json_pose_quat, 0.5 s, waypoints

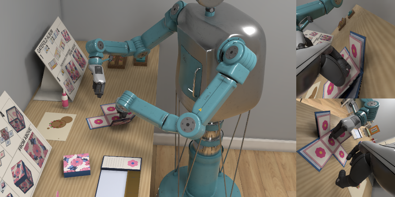R 502 -183 76, 23 3 -97, 2 100 3, 22, tips 17 21 107, 17 73 108, 6 44 74. L 424 -69 16, 6 -21 -98, 12 97 -20, 0, tips 21 -44 80, 17 -49 125, 6 -44 75. Base. Camera 857 1322 1040, -32 -78 -54, -93 36 3
{"right": {"position": [0.502, -0.183, 0.076], "rotation": [0.116, 0.010, 0.993, 0.015], "gripper": 0.022, "thumb": [0.017, 0.021, 0.107], "index": [0.017, 0.073, 0.108], "middle": [0.006, 0.044, 0.074]}, "left": {"position": [0.424, -0.069, 0.016], "rotation": [0.039, 0.057, 0.992, -0.104], "gripper": 0.000, "thumb": [0.021, -0.044, 0.080], "index": [0.017, -0.049, 0.125], "middle": [0.006, -0.044, 0.075]}, "base": [0.000, 0.000, 0.000]}

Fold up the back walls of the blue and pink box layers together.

{"right": {"position": [0.574, -0.107, 0.046], "rotation": [0.082, 0.011, 0.997, 0.011], "thumb": [0.016, 0.021, 0.107]}, "left": {"position": [0.423, -0.069, 0.009], "rotation": [0.038, 0.057, 0.993, -0.100], "index": [0.016, -0.053, 0.126]}}
